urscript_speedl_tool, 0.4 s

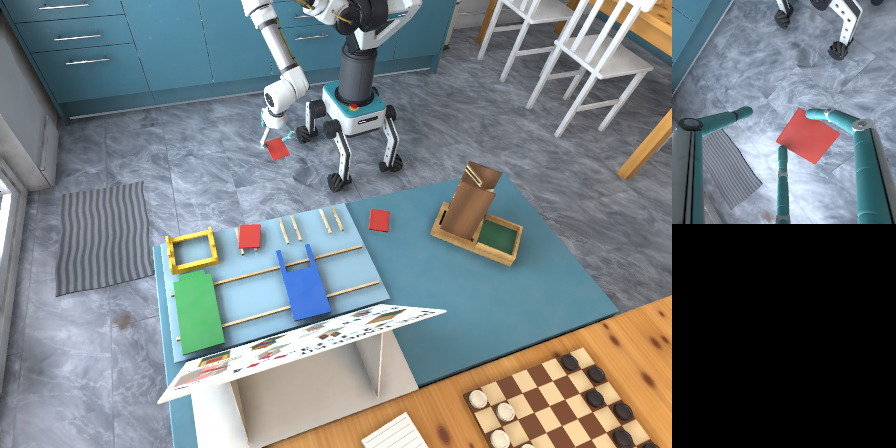R -172 1019 1206, -17 91 37, 51 41 -76, 80, tips 0 -60 200, 42 20 200, -29 15 200. Base. Camera 1572, 6 78 62, 100 -7 0

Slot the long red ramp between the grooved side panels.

speedl(in_tool([-0.016, -0.070, -0.106, 0.11, 0.05, 0.14]), a=5)
rq_move(160)
set_thumb([0.000, 0.000, 0.000])
set_index([0.000, 0.000, 0.000])
set_middle([0.000, 0.000, 0.000])
set_base([0.000, 0.000, 0.000])
